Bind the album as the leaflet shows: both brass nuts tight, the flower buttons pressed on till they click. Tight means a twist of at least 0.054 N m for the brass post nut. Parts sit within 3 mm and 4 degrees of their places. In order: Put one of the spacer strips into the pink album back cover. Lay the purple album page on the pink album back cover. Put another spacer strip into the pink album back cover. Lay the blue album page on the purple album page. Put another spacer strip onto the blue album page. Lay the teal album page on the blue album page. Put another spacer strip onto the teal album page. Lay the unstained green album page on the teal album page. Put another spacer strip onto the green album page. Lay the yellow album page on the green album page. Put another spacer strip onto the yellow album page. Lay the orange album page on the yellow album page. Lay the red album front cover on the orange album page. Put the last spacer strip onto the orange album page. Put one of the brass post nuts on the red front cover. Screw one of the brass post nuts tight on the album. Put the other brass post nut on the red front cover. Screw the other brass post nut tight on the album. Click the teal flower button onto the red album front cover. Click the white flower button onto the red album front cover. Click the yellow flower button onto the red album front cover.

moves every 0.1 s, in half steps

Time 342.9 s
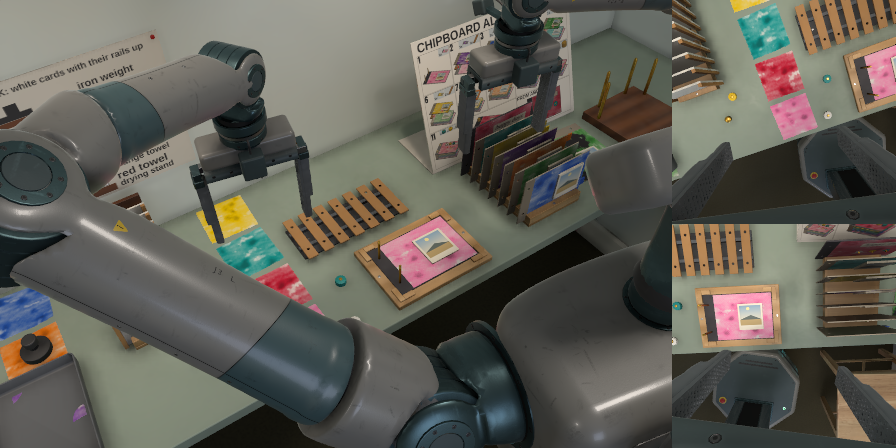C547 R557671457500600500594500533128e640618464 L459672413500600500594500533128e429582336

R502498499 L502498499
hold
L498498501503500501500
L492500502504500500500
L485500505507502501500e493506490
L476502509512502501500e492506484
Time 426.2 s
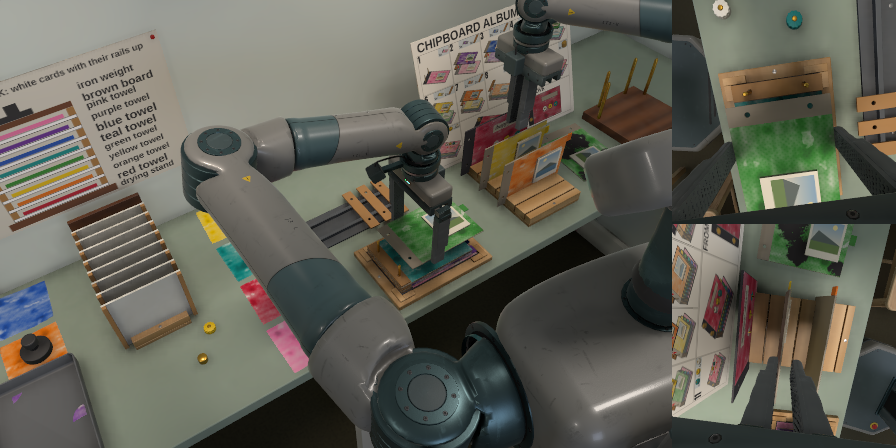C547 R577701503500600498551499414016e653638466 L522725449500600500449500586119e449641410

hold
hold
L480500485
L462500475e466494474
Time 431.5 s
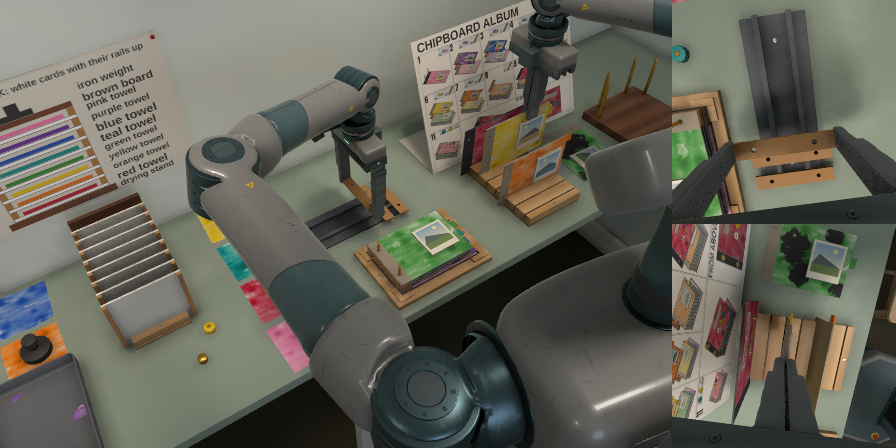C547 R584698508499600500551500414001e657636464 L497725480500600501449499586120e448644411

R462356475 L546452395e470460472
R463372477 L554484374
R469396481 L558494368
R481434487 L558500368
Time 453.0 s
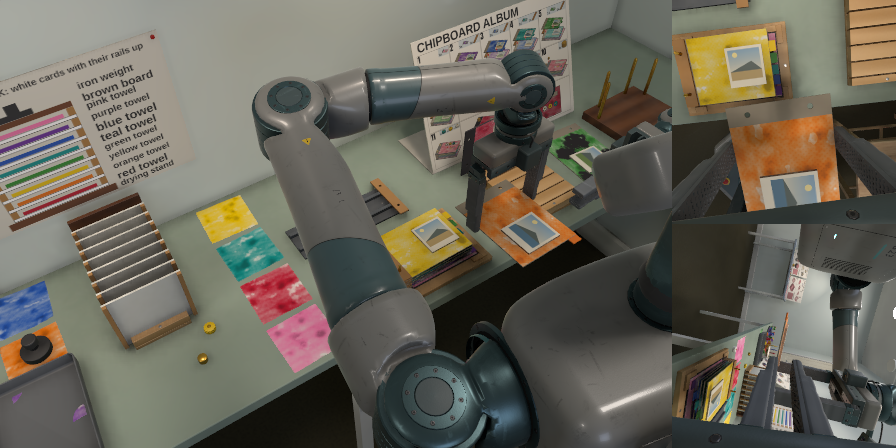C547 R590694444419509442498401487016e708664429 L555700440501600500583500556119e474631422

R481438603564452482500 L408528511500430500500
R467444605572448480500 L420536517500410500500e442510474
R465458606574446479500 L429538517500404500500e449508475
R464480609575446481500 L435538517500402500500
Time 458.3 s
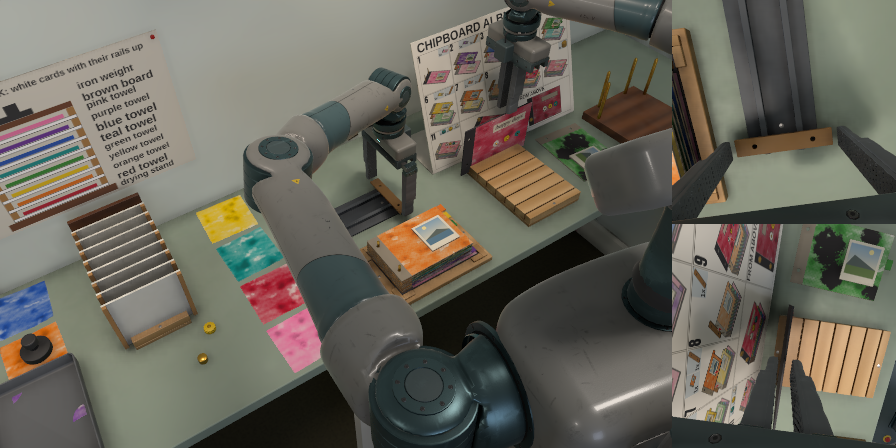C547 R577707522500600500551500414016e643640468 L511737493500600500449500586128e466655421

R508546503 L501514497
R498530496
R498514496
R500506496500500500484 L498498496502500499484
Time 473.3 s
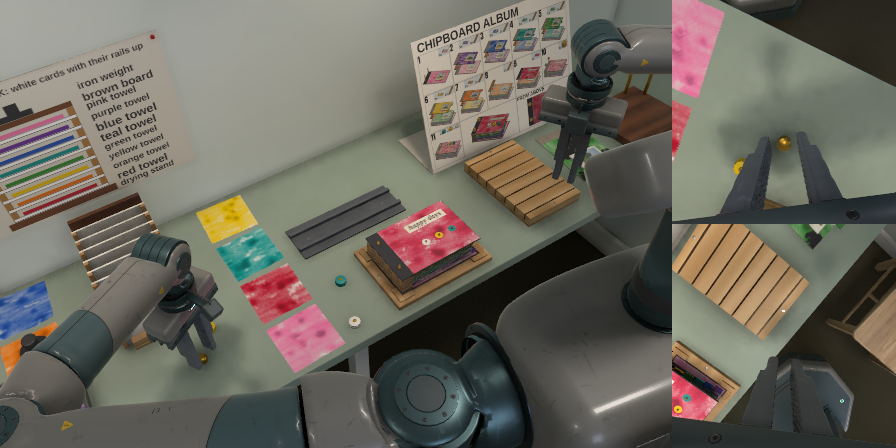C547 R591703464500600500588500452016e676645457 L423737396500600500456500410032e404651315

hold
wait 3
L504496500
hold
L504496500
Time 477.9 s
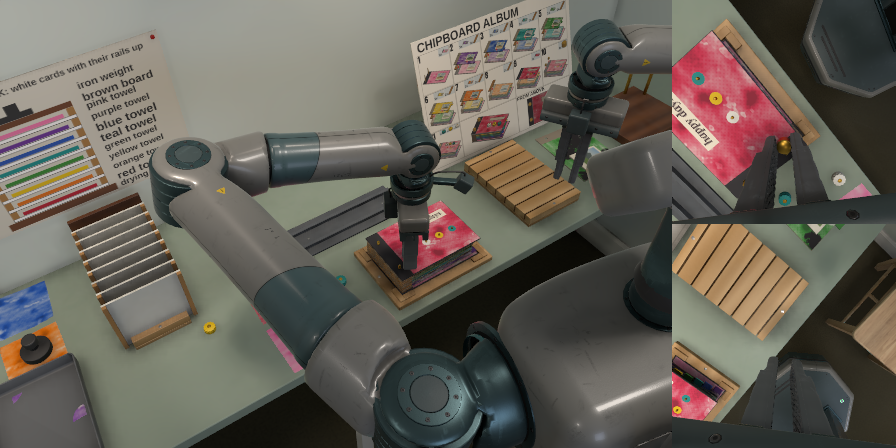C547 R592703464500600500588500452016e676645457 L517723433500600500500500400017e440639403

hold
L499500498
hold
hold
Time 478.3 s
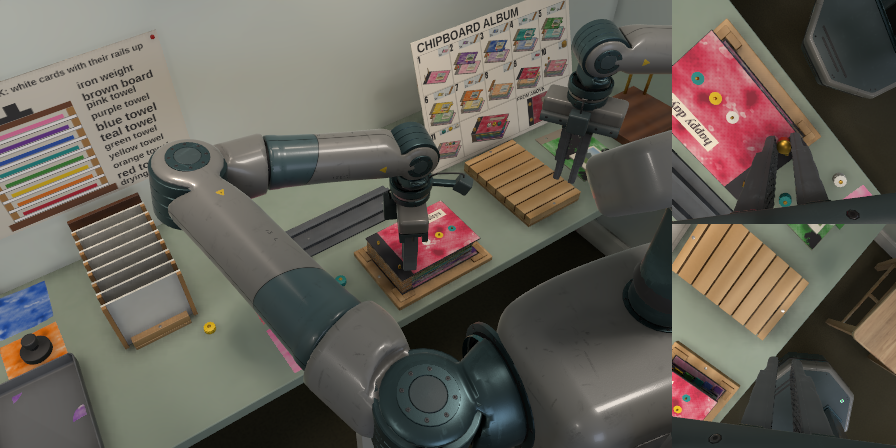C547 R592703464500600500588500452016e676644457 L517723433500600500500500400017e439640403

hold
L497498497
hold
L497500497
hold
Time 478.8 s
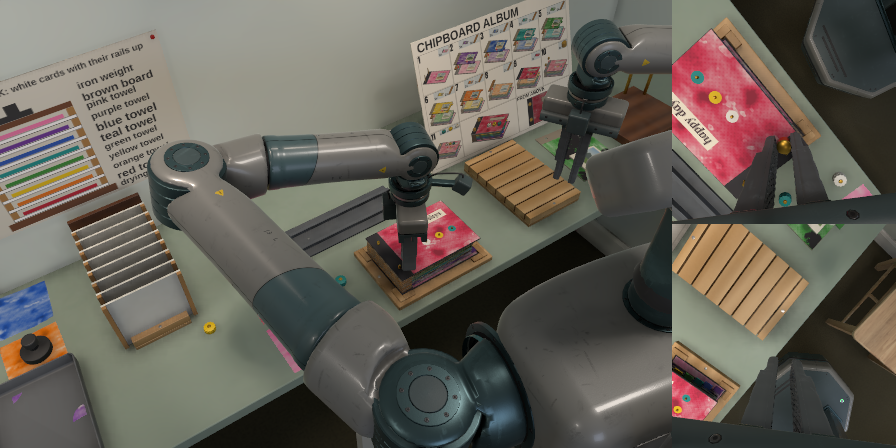C547 R592703464500600500588500452016e676645457 L517723433500600500500500400017e439640403

hold
L483498497
L472498497
L472500497
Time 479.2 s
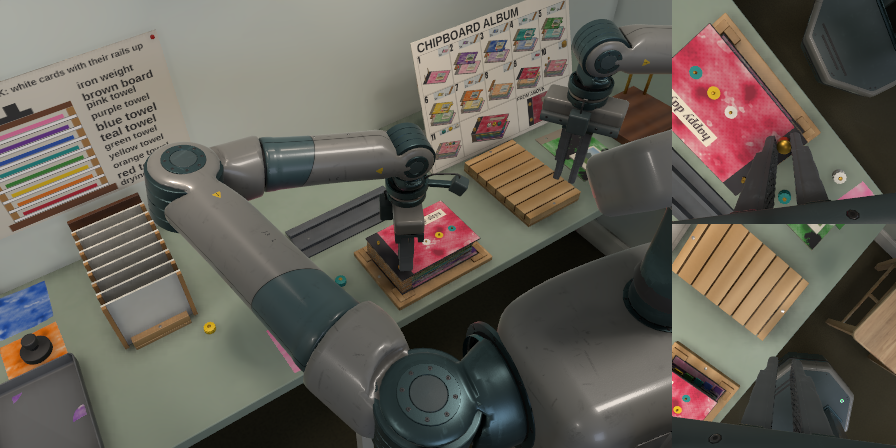C547 R592703464500600499588500452016e676645457 L515724433500600500500500400017e437640401

L486504498
L495506498
L499506498
L501508497
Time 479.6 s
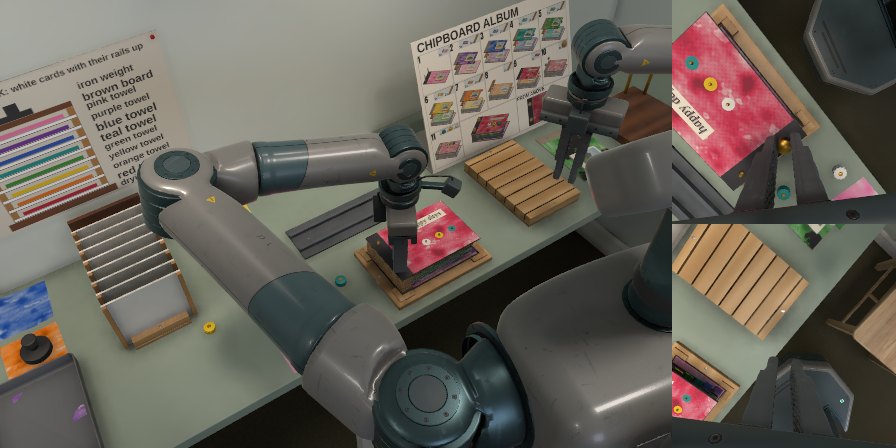C547 R592703464500600500588500452016e676645457 L513725433500600500500500400017e436641400

L501508497500508500500
L499506498500546500500
L499502498501592502500
L499502498500624500500e503502503
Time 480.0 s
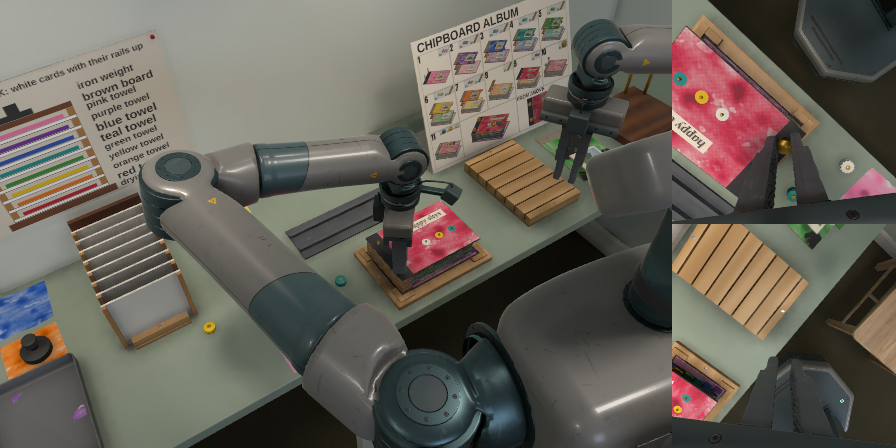C547 R592703464500600500588500452016e676645457 L513726433500600500486500401017e436642400

L499502498500636500500
L497502499500638500500
L497502499502638499500e503502501
L497502499502640499500
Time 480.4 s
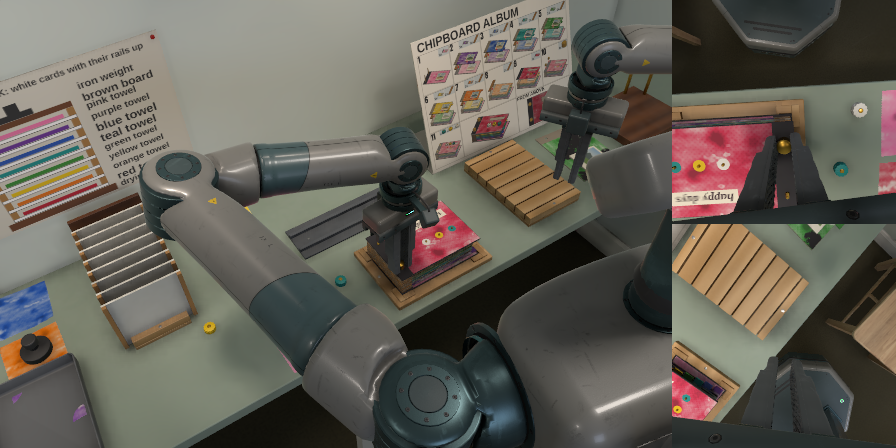C547 R592703464500600500588500452016e676645457 L513726433500600499413500451017e436642400

L497502499500640500500
L497502499500640500500
L497502499500640500500e497500499
L498502501502640499500
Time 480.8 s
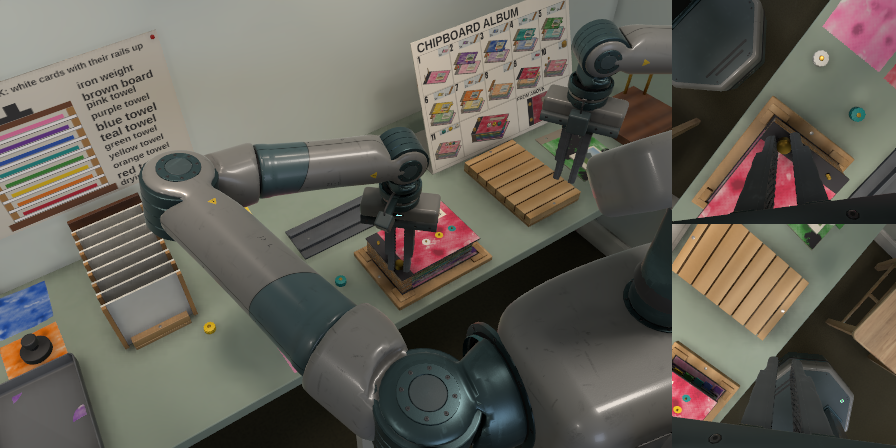C547 R592703464500600500588500452016e676644457 L513726433500600499405500532017e436642400

L500502500500640500500
L500502500500638500500
L500500500500638500500e497500499
L500500500502640499500
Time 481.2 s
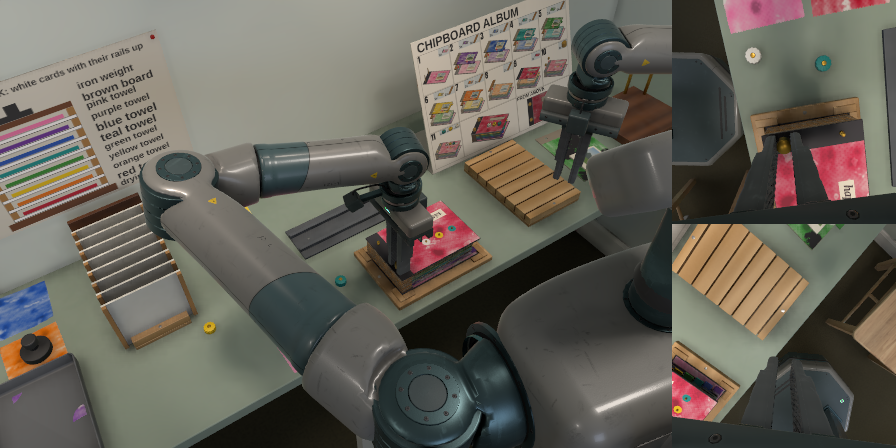C547 R592703464500600500588500452016e676645457 L513726433499600500451500587017e436642400

L500500500500640500500
L500500500500640500500e497500499
L500500500500640500500
L500500500500640500500
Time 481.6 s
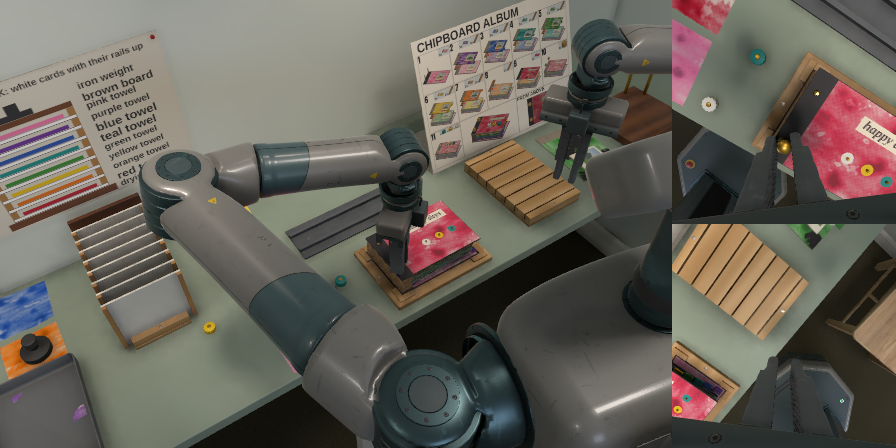C547 R592703464500600500588500452016e676645457 L513726433500600500533500594017e436642400

L500500500500638500500e503502503
L499500498500638500500
L499500498500638500500
L499500498500638500500e500500500
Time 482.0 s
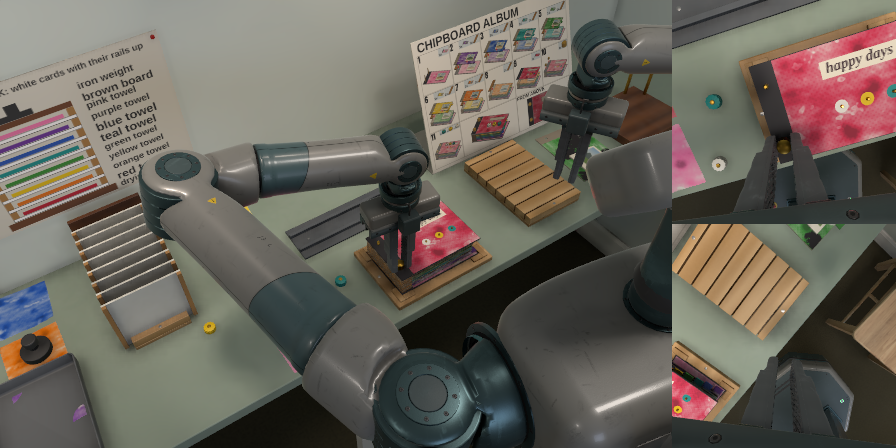C547 R592703464500600500588500452016e676644457 L513726433500600500596500528017e436642400

L499500498500638500500
L501500497500638500500
L499500498500638500500e503502503
L499500498500636500500
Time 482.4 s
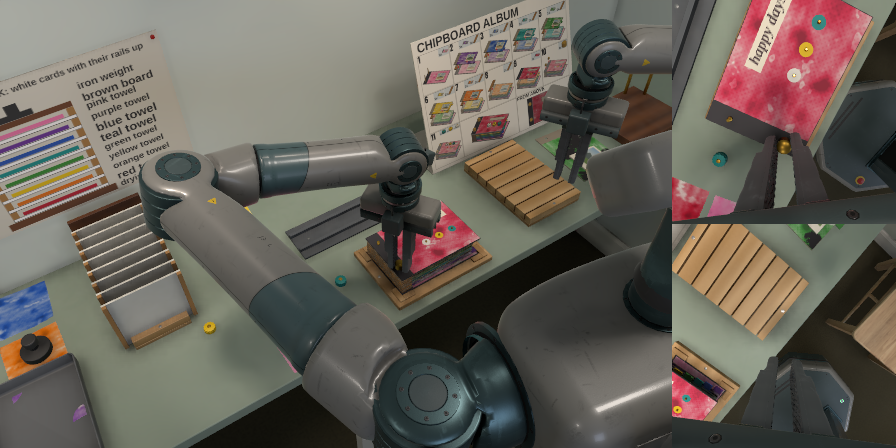C547 R592703464500600500588500452016e676644457 L513726433500600500590500456017e436642400

L499500498500604500500
L499500498501560502500
hold
hold
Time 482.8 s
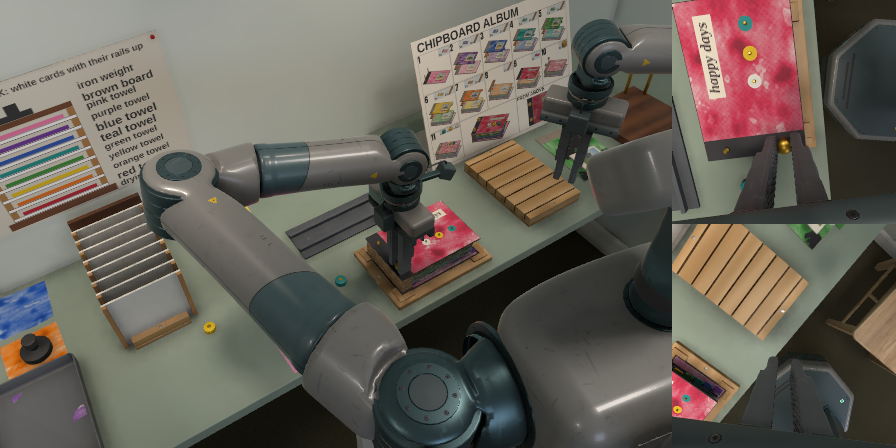C547 R592703464500600500588500452016e676644457 L513726433500600500552500414017e436642400

hold
L497500499500452500515
L497498497500406500509e497498497
L498498496500372500500
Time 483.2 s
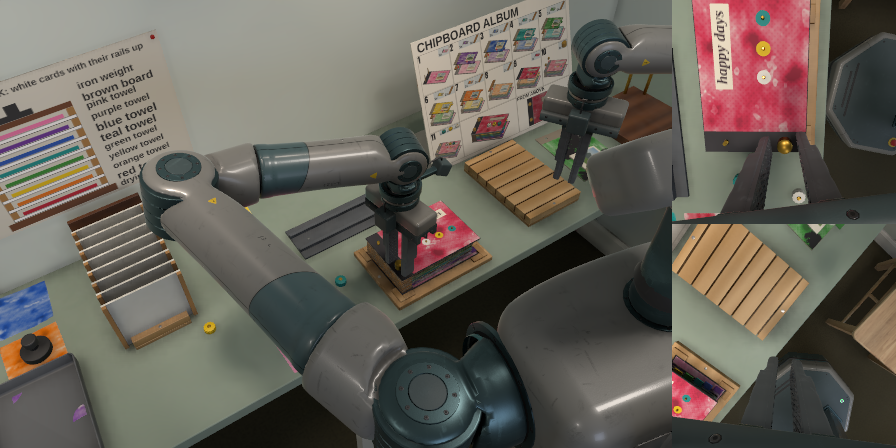C547 R592703464500600500588500452016e676644457 L513726433500600500563500423031e436642400

L500496496500364500500
L501496497500362500500e500496500
L499498498500362500500
L499498498500362500500
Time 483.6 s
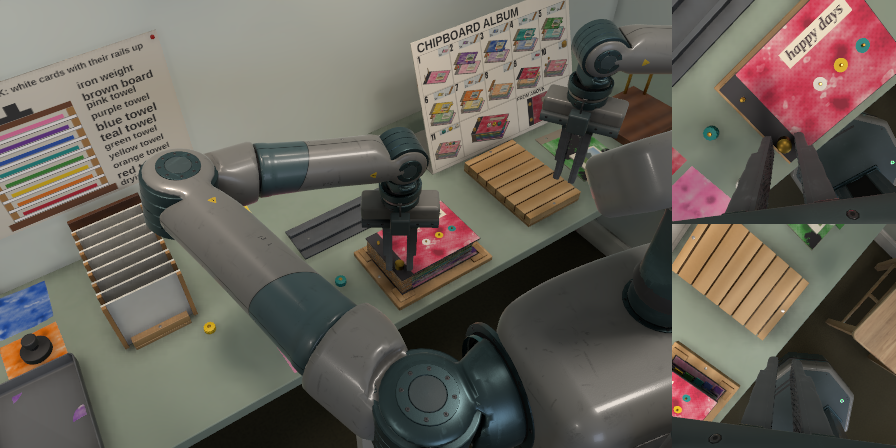C547 R592703464500600500588500452016e676645457 L513726433500600500600500493026e436641400

L499500498500362500500
L499500498500360500500e501502502
L499498498500360500500
L501498497502362499500
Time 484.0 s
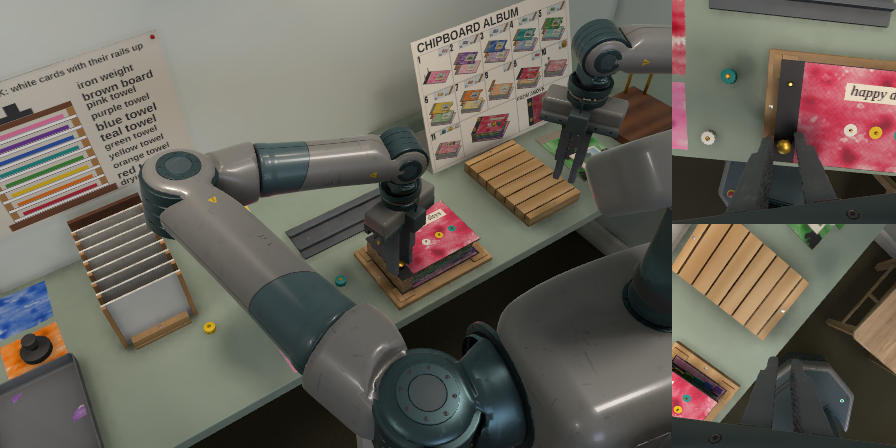C547 R592703464500600500588500452016e676644457 L513726433500600500571500570026e436642400

L501498497502362499500e503500501
L499498498500362500500
L499498498500362500500
L499498498500362500500e497500499
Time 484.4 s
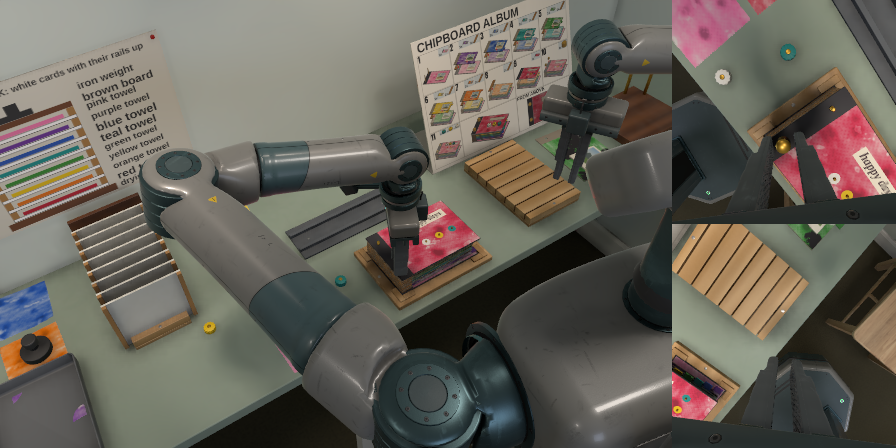C547 R592703464500600500588500452016e676645457 L513725433500600500495500600026e436642400

L501500497502362499500
L499498498502360499500
L498500496500360500500e500500500
L499498498500362500500
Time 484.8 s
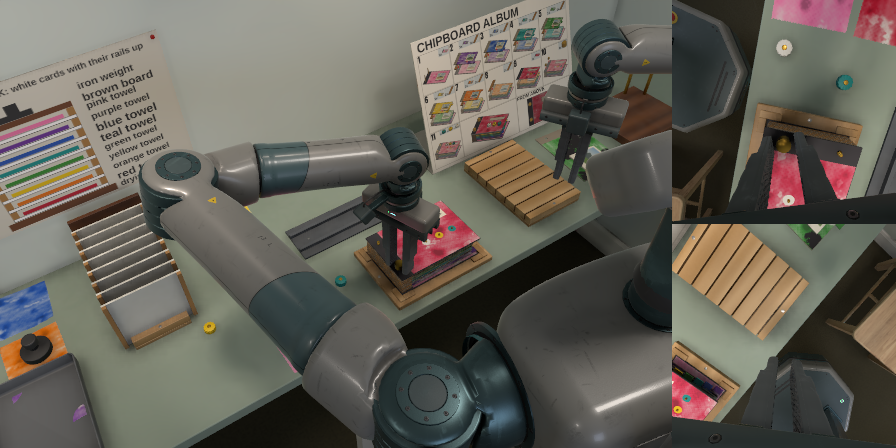C547 R592703464500600500588500452016e676644457 L513726433500600500416500554026e436642400

L499498498500362500500
L501498497500362500500e497500499
L499498498500362500500
L499498498500362500500
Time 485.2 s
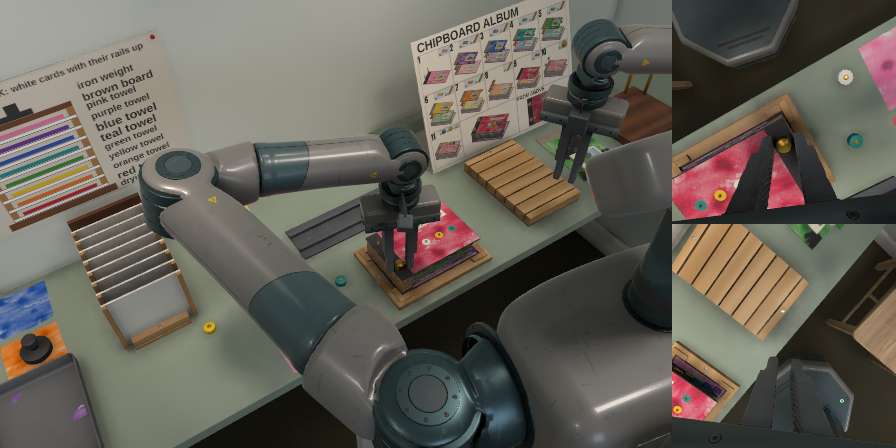C547 R592703464500600500588500452016e676645457 L513726433500600500404500473026e436641400

L499498498500360500500e500498500
L501500497500360500500
L501500497500362500500
L501500497500364500500
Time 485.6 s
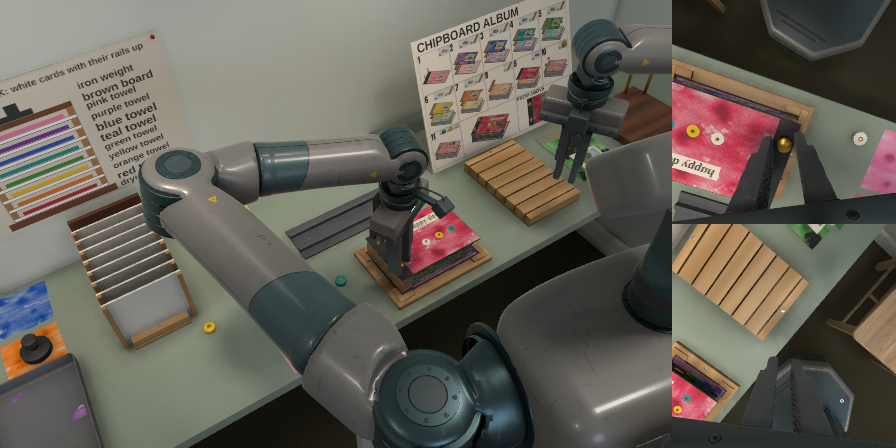C547 R592703464500600500588500452016e676645457 L513726433500600500456500410026e436641400

L499498498500396500500
L499498498500442500484
L499498498500510500500e500492500
L499498498500574500500
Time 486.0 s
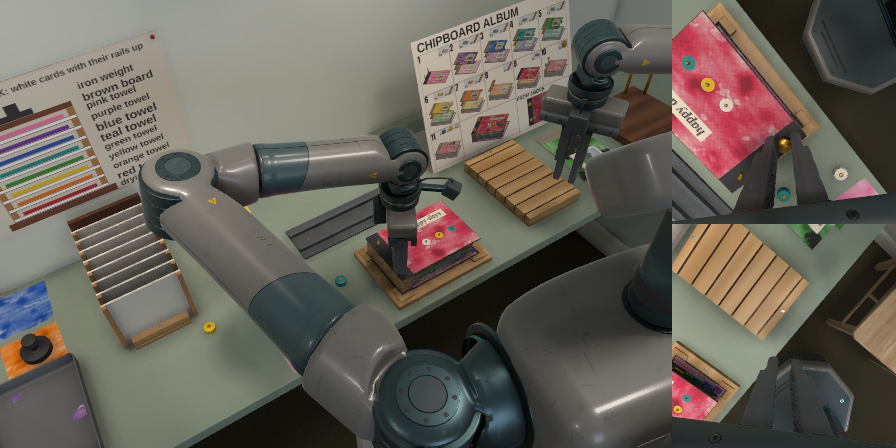C547 R592703464500600500588500452016e676645457 L513726433500600500497500400017e436641400

L499498498500616500500
L499498498500634500500
L499498498502638499500e500502500
L499498498502638499500
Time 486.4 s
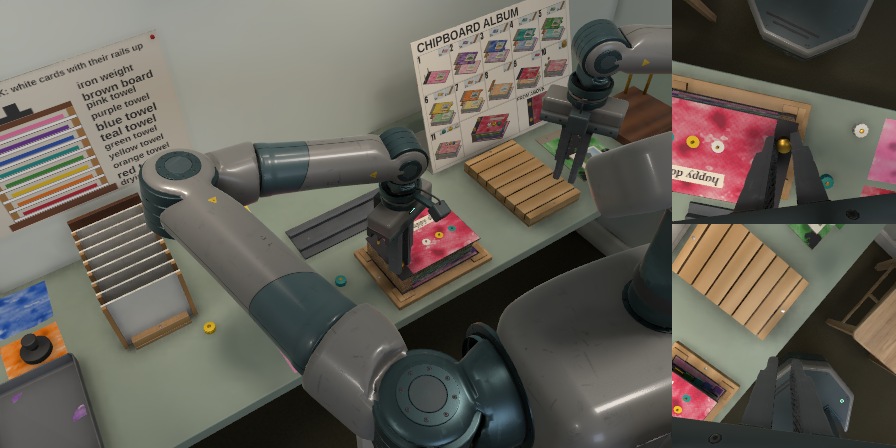C547 R592703464500600500588500452016e676645457 L513726433500600500430500429017e436641400

L499498498502638499500
L499498498500638500500e503502503
L499498498500638500500
L499498498500640500500
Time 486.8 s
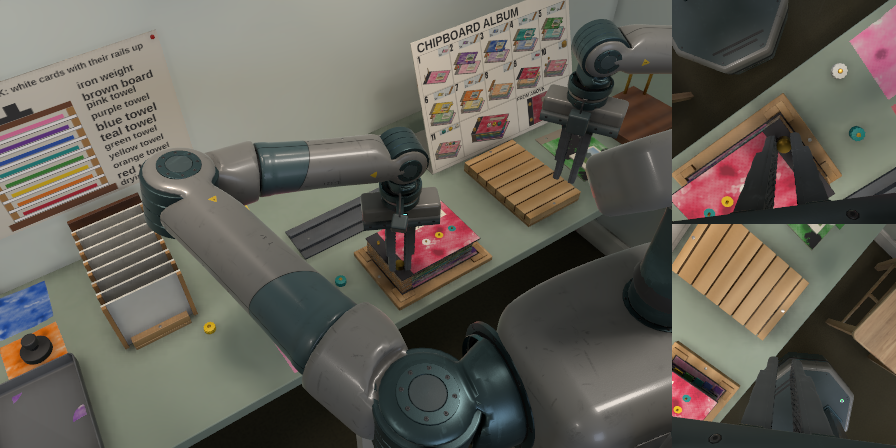C547 R592703464500600500588500452016e676644457 L513726433500600500400500494017e437641400

L499498498502640499500e503500501
L499498498502638499500
L499498498500638500500
L499498498500638500500
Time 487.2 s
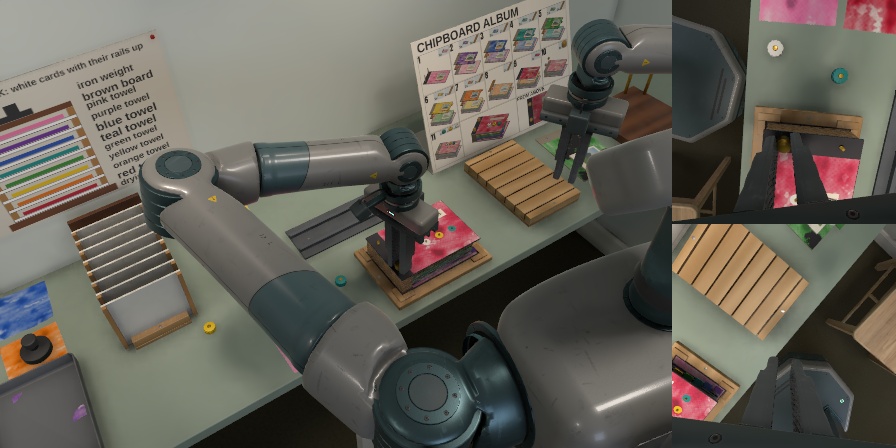C547 R592703464500600500588500452016e676644457 L513726433500600500437500578017e436641400

L499498498500640500500e500500500
L499498498500638500500
L499498498500638500500
L499498498500638500500e497502499
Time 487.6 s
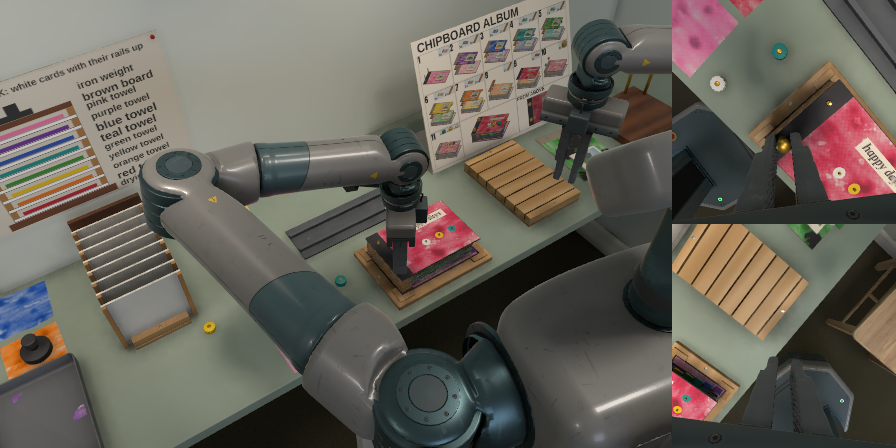C547 R592703464500600500588500452016e676644457 L513726433500600500506500600017e436642400

L499498498500640500500
L499498498500640500500
L499498498500638500500e500498500
L499498498500638500500
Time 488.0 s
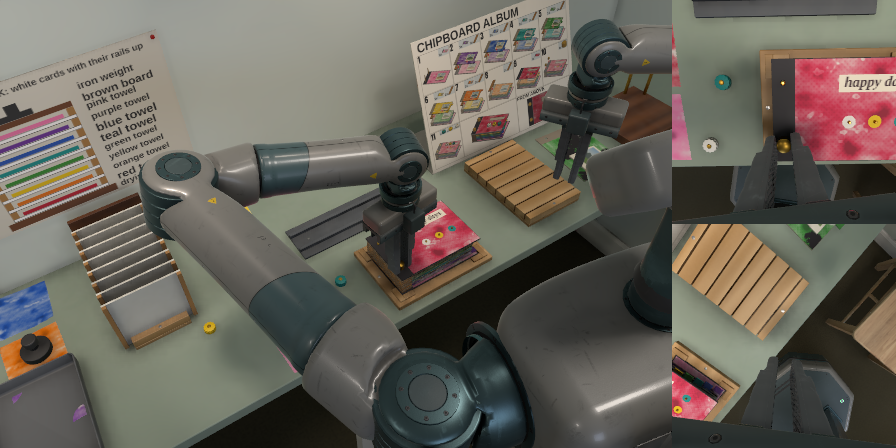C547 R592703464500600500588500452016e676644457 L513726433500600500585500553017e436642400

L499498498500638500500
L499498498500638500500e503502503
L499498498500638500500
L499498498500640500500
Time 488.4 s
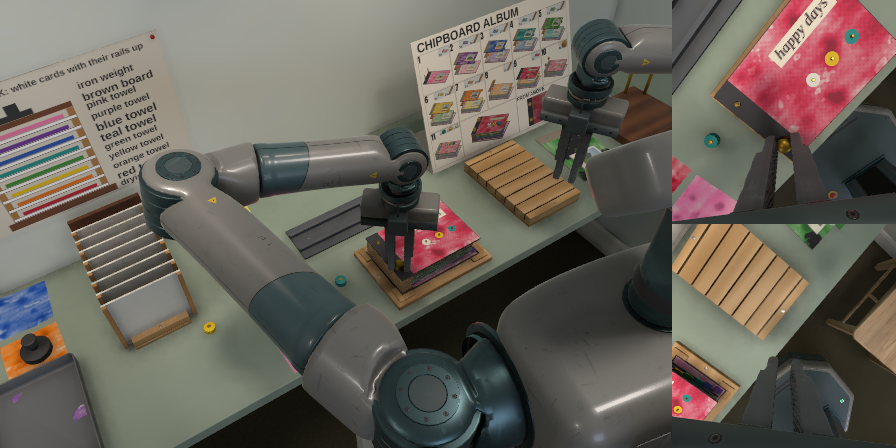C547 R592703464500600500588500452016e676644457 L513726433500600500596500472017e436642400

L499498498502640499500e503500501
L499498498502618499500
L499498498502572499500
L499498498500532500500
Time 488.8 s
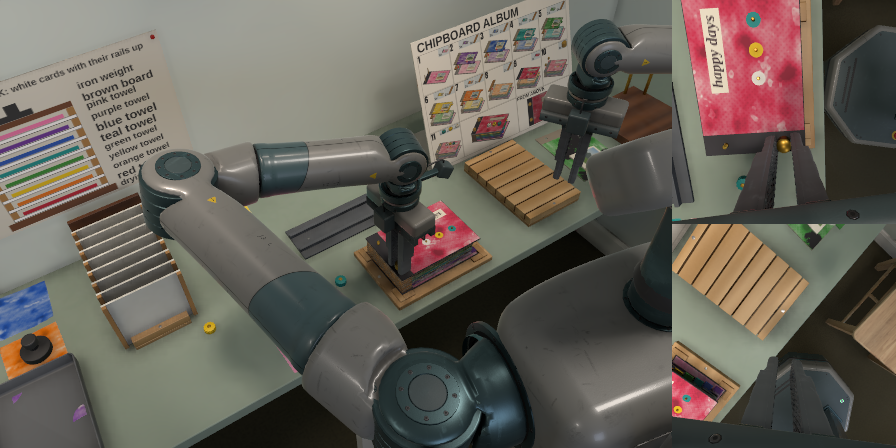C547 R592703464500600500588500452016e676644457 L513726433500600500555500416017e436642400

hold
hold
hold
L499498498500452500515
